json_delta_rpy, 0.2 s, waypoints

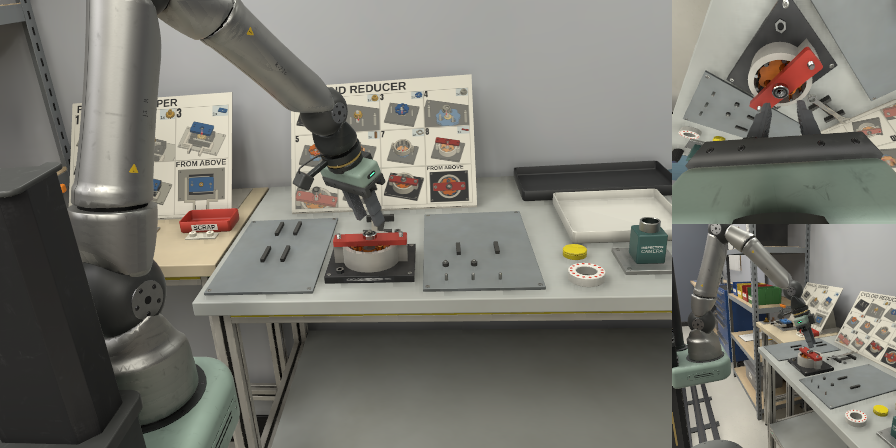R 428 -280 95, 27 -23 -93, 66 75 1, 36. Base. Camera -603 -403 518, 91 16 -39, 14 -99 -10

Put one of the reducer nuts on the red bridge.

{"arm": {"position": {"x": 33.9, "y": -9.9, "z": 13.3}, "rotation": {"roll": 3.1, "pitch": 3.6, "yaw": -2.9}, "grip": 0.30}, "base": {"forward": -0.1, "left": 0.0, "turn_left": 0.0}}
